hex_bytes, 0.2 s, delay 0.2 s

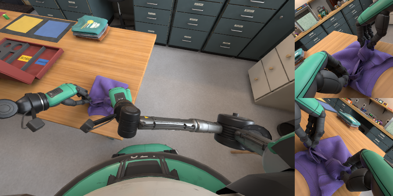R -129 443 210, -21 96 19, -28 -24 93, 0, tips 17 55 118, 21 64 127, 4 50 123, -13 50 122, -28 52 109. L -254 436 212, 27 95 13, -52 26 -81, 0, tips 17 -50 121, 20 -57 126, 4 -49 124, -12 -47 122, -28 -49 109. Base. Head -4 54. Camera 478, 1 88 47, 100 -1 0

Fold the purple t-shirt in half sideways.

80B7E97FB83B833815E8A7F37318348038688277F98478118008257FF80081B7FF81081E7F77BF8297EEEA67F687180F8097B680D7FF7D180380A7C98008157DA7F6800800800800800
